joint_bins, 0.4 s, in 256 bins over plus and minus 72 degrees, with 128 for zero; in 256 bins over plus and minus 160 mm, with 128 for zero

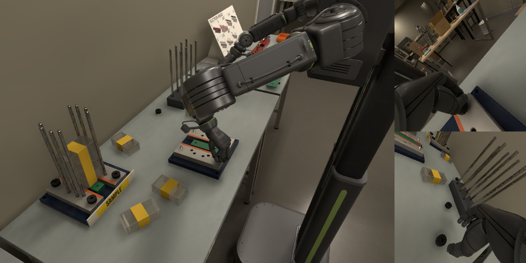R joints 53 66 -86 91 88 -25 -22, 496 -307 88, 0 0 -100, 78 63 0, 45, tips 13 11 105, 17 69 105, 3 69 105, -11 69 102, -23 71 91. L joints 69 44 -115 98 -85 81 42, 318 239 53, -1 0 -100, 98 -20 -1, 0, tips 21 -42 99, 17 -44 103, 6 -51 104, -9 -36 47, -18 -35 43. Torso joints 904. Base. Camera 104 882 691, 33 -72 -61, -91 -42 1

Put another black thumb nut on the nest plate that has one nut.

128 128 128 127 128 128 127 144 128 128 128 128 128 128 128 128 128 128 128 128 128 128 128 131 126 124 128 128 127 125 0 128 129 129 128 130 128 128 129 128 128 128 128 128 128 128 128 128 128 128
